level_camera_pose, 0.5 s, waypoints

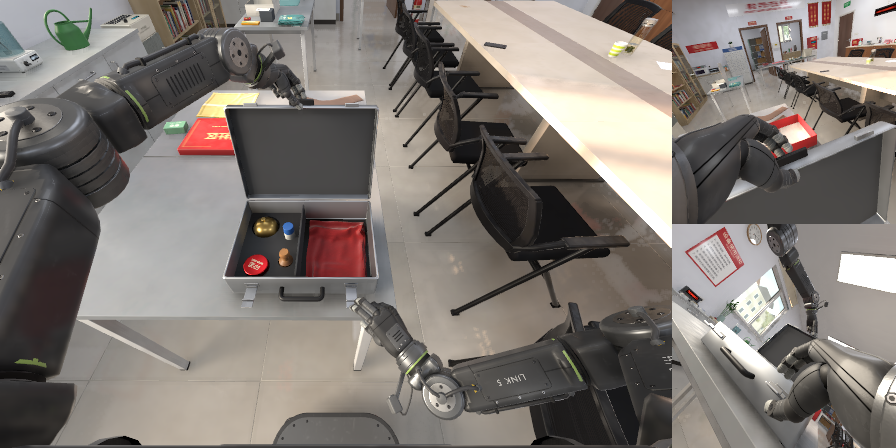R 53 571 217, -50 62 61, -39 -79 48, 37, tips 13 15 104, 20 64 105, 5 64 105, -8 34 55, -18 33 50. L -85 290 618, 53 85 7, -1 9 -100, 22, tips 12 -23 105, 20 -58 106, 5 -57 106, -8 -33 54, -18 -33 48. Base. Head 0 50. Camera 1423, 0 77 64, 100 0 0
R513643304450562561461421548037t500500500i500500500m500500500r500500500l500500500 L479573404553585507499509400022t500500500i500500500m500500500r500500500l500500500 B500500500 E500500

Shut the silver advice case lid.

R513643304450562561461421548036 L479572401552585510499512401019i500504499m500501500l500500501
